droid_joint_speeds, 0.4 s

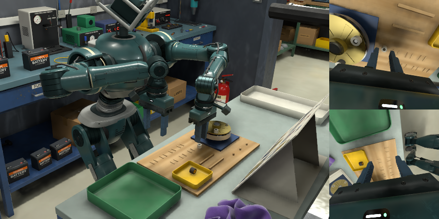R joints 111 54 -96 106 -75 98 -37, 431 -245 1034, 0 -1 -100, -100 0 0, 60. L joints 99 3 -99 74 101 -84 69, 482 -44 938, 0 0 -100, 0 -100 0, 29. Torso joints 353. Base. Camera 1088 -1006 1575, -57 70 -42, 76 65 4

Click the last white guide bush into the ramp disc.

[0.00, 0.00, 0.00, 0.00, 0.00, 0.00, 0.00, 0.45, -0.03, 0.00, -0.01, -0.01, -0.02, 0.02, 0.00, 0.74, 0.000, 0.000, 0.000, 0.000]
